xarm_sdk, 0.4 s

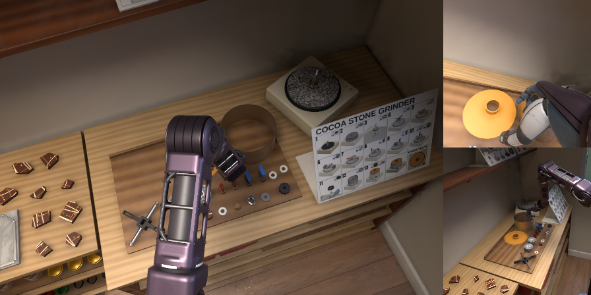R 129 -610 191, 38 2 -93, 12 -99 3, 38, tips 13 5 104, 13 74 105, 5 37 62, -8 34 55, -18 33 50. Base. Camera -59 -157 1156, 15 -45 -88, -98 -18 -7
arm.set_servo_cartesian([129.0, -610.4, 191.5, 178.4, -22.0, 7.8])
arm.set_gripper_position(397)
arm.move_thumb(12.7, 4.9, 104.4)
arm.move_index(12.7, 73.6, 105.2)
arm.move_middle(5.1, 36.6, 62.2)
arm.move_ring(-8.2, 33.5, 55.5)
arm.move_little(-18.2, 33.0, 50.3)
base.move(0.0, 0.0, 0.0)

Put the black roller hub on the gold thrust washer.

arm.set_servo_cartesian([129.2, -611.5, 190.5, 178.5, -22.1, 7.7])
arm.set_gripper_position(398)
arm.move_thumb(12.7, 4.6, 104.0)
arm.move_index(12.8, 73.1, 105.2)
arm.move_middle(5.4, 36.7, 62.9)
arm.move_little(-18.0, 33.0, 50.4)
base.move(60.6, 53.9, -1.0)
